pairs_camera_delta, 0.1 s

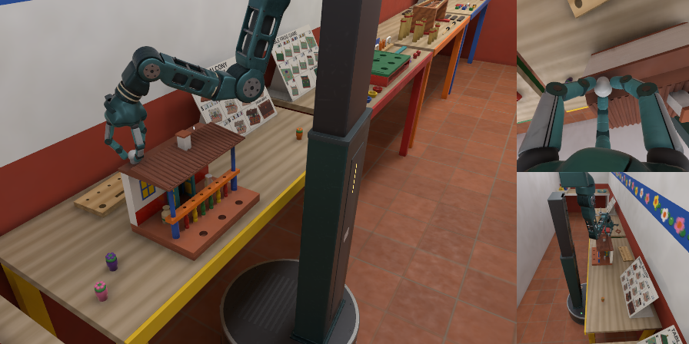R -324 -49 1095, 0 85 53, 99 -9 14, 26, tips 0 -21 153, 19 11 153, -18 11 152. Base. Camera 774, 0 -85 -53

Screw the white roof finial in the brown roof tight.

position x=+0 y=+0 z=+0 rotation rx=+0.0 ry=+2.1 rz=+1.3 grip=-3 thumb thumb_x=+0 thumb_y=-1 thumb_z=+0 index index_x=-1 index_y=+0 index_z=+0 middle middle_x=+3 middle_y=-1 middle_z=+0 | base forward=+0 left=+0 turn_left=+0.0
